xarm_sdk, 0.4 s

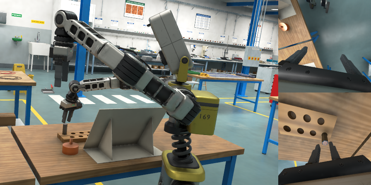R 577 -406 111, 17 -12 -98, 58 81 0, 30. L 503 234 448, 0 0 -100, 0 100 0, 110. Base. Camera 302 1314 637, -7 -98 -18, -99 5 12
right.set_servo_cartesian([576.7, -406.3, 110.6, -179.9, 12.0, 144.4])
right.set_gripper_position(229)
left.set_servo_cartesian([502.5, 234.2, 447.8, 179.9, 0.1, -180.0])
left.set_gripper_position(850)
base.move(0.0, 0.0, 0.0)

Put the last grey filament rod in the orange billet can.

right.set_servo_cartesian([579.3, -404.4, 92.8, -179.9, 12.0, 143.9])
